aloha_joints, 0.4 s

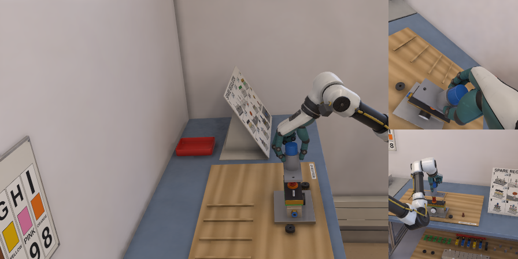R joints 24 31 107 25 -91 16, 519 -385 188, -1 1 -100, 99 -16 -1, 34, tips 15 22 124, 24 72 125, 6 71 125, -10 43 56, -22 41 51. Torso joints 355. Base. Camera 737 746 776, 4 -92 -39, -99 0 -12
[0.418, 0.543, 1.872, 0.436, -1.596, 0.281, 0.35, 0.015, 0.022, 0.124, 0.024, 0.072, 0.125, 0.006, 0.071, 0.125, -0.010, 0.043, 0.056, -0.022, 0.041, 0.051, 0.355, 0.000, 0.000, 0.000]

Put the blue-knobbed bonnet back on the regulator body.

[0.391, 0.532, 1.850, 0.422, -1.552, 0.271, 0.20, 0.017, 0.047, 0.117, 0.022, 0.058, 0.122, 0.006, 0.058, 0.121, -0.010, 0.043, 0.056, -0.021, 0.041, 0.051, 0.355, 0.000, 0.000, 0.000]
